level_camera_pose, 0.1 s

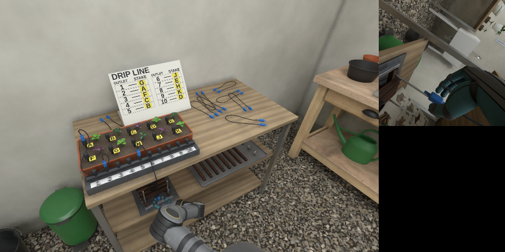R -151 941 565, -56 25 79, -82 -5 -57, 21, tips 13 22 104, 18 55 105, 4 58 105. Base. Camera 1544, 0 63 78, 100 0 0
R462735391444525579418495443021t500500500i500500500m500500500 B500500500

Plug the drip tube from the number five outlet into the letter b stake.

R462735392444524579418495443025t500498501i500502500
